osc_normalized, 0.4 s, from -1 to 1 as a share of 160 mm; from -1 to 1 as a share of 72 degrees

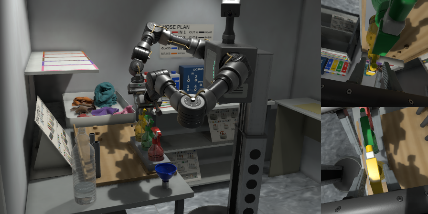R 494 80 238, -14 48 -87, 96 26 -1, 37. L 478 138 232, 19 -69 -70, 96 27 0, 36. Base. Camera 511 1618 695, -7 -96 -29, -100 7 2

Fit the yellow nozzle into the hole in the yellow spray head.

[0.000, 0.000, 0.000, 0.000, 0.000, 0.000, 0.23, 0.000, 0.000, 0.000, 0.000, 0.000, 0.000, 0.34, 0.000, 0.000, 0.000]
